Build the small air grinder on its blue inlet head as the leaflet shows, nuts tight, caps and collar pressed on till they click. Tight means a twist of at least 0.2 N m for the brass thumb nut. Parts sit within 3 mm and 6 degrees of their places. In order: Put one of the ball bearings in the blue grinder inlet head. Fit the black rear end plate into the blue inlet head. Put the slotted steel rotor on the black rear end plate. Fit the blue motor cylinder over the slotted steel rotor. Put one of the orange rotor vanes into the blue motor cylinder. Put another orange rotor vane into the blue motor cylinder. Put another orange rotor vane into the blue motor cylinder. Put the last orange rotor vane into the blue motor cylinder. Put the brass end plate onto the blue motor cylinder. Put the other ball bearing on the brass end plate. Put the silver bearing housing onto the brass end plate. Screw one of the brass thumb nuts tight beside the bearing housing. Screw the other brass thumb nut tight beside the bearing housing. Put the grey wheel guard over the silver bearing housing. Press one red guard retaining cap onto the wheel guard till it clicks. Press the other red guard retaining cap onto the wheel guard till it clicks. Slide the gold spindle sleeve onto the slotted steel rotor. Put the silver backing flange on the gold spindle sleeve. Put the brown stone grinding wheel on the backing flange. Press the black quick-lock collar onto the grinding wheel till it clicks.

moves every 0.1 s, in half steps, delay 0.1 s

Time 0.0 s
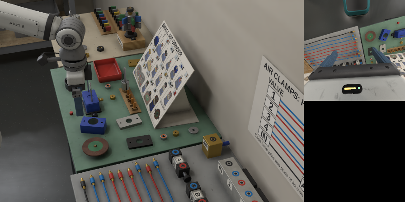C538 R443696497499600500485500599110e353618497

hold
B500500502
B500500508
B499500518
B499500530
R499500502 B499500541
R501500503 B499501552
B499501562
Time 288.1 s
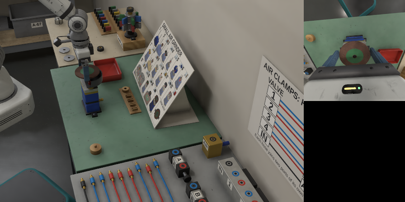C538 R430739599500600500468500595098e360619593

R500506500
R500504500
R500506500
R500510500
R500512500
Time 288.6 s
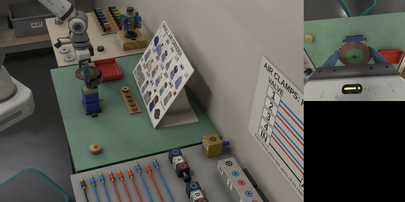C538 R430740599500600500468500595098e361619593

R500510500
R500508500
R500506500
R500504500
R498502499
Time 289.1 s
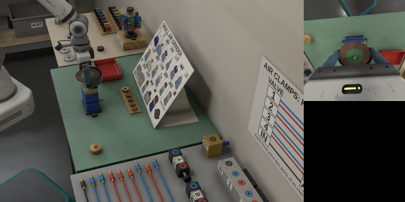C538 R430743599500600500468500595098e364619593

hold
R500500500
hold
R500500500500500500514
R498500499500500500509
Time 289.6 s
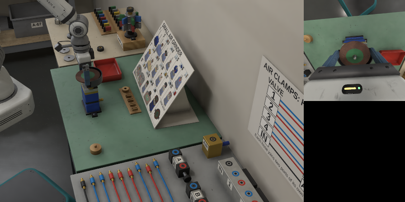C538 R430744599500600500468500595098e364619593

hold
hold
hold
hold
R500486500
R501470503
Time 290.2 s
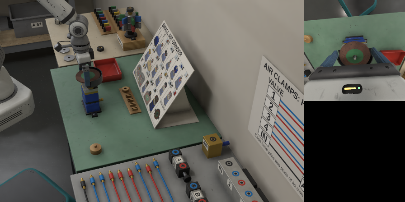C538 R430744599500600500468500595107e364619593

R502446510501492503500
R504428522500482504460
R511434547495462509460
R516452567492442511460
R522480577490432515460
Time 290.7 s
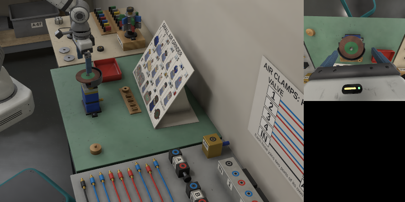C538 R431730604497600498454500589103e357618594

R521498579488432514461
R521514579485430512500
R521520579484430509500
R524522578485432508500
R526522579484432505500
